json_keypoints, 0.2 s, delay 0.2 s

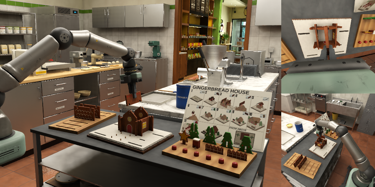R 650 -287 217, -1 -16 -99, -4 -99 16, 7. Base. Camera -559 -1045 525, 84 50 -20, 51 -86 1
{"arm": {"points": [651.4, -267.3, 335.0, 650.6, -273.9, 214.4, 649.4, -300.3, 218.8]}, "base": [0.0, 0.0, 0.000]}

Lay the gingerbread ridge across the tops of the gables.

{"arm": {"points": [655.4, -275.8, 326.6, 654.5, -287.0, 206.7, 652.6, -306.6, 210.2]}, "base": [0.0, -0.1, 0.000]}
